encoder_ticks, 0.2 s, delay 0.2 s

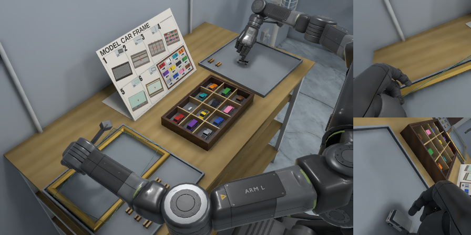R joints 70 54 -60 35 110 -95 -121, 506 -500 43, 17 2 -98, -10 100 0, 15, tips 15 26 125, 15 68 125, 6 44 74, -10 41 66, -21 39 59. L joints 84 46 -84 52 102 -48 2, 670 352 96, -2 -31 -95, -100 5 0, 55, tips 15 1 124, 15 -94 125, 6 -44 74, -10 -40 66, -22 -39 60. Torso joints 266. Base. Camera 129 701 868, 38 -60 -71, -85 -52 -1
2846,2662,1368,2451,3303,971,676,15,15,26,125,15,68,125,6,44,74,-10,41,66,-21,39,59,3001,2571,1096,2642,3211,1507,2068,55,15,1,124,15,-94,125,6,-44,74,-10,-40,66,-22,-39,60,266,0,0,2048

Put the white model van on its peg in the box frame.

2838,2653,1370,2437,3301,977,663,14,15,26,125,16,68,126,6,44,74,-10,41,66,-21,39,58,3001,2571,1096,2642,3211,1507,2069,55,15,1,125,15,-95,126,6,-43,73,-10,-40,66,-21,-39,60,266,0,0,2048
